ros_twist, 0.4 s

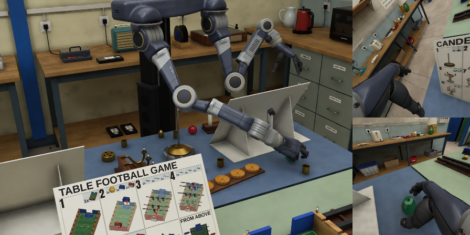R 608 76 41, -25 59 -77, 92 38 0, 72, tips 15 3 124, 23 90 125, 6 91 125, -10 40 66, -21 40 59. L 372 399 267, 0 0 -100, -88 -47 0, 96, tips 15 12 123, 21 -106 124, 4 -106 125, -13 -107 122, -28 -104 102. Base. Camera 1296 -1252 811, -66 65 -39, 71 70 -3

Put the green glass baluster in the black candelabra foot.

right_twist: {linear: {x: 0.001, y: 0.001, z: -0.026}, angular: {x: 0.00, y: 0.00, z: 0.00}}
right_gripper: {position: 0.073}
right_thumb: {thumb_x: 0.000, thumb_y: 0.000, thumb_z: 0.000}
right_index: {index_x: 0.000, index_y: 0.000, index_z: 0.000}
right_middle: {middle_x: 0.000, middle_y: 0.000, middle_z: 0.000}
right_ring: {ring_x: 0.000, ring_y: 0.000, ring_z: 0.000}
right_little: {little_x: 0.000, little_y: 0.000, little_z: 0.000}
left_twist: {linear: {x: 0.000, y: 0.000, z: 0.000}, angular: {x: 0.00, y: 0.00, z: 0.00}}
left_gripper: {position: 0.096}
left_thumb: {thumb_x: 0.000, thumb_y: 0.000, thumb_z: 0.000}
left_index: {index_x: 0.000, index_y: 0.000, index_z: 0.000}
left_middle: {middle_x: 0.000, middle_y: 0.000, middle_z: 0.000}
left_ring: {ring_x: 0.000, ring_y: 0.000, ring_z: 0.000}
left_little: {little_x: 0.000, little_y: 0.000, little_z: 0.000}
cmd_vel: {linear: {x: 0.000, y: 0.000}, angular: {z: 0.000}}
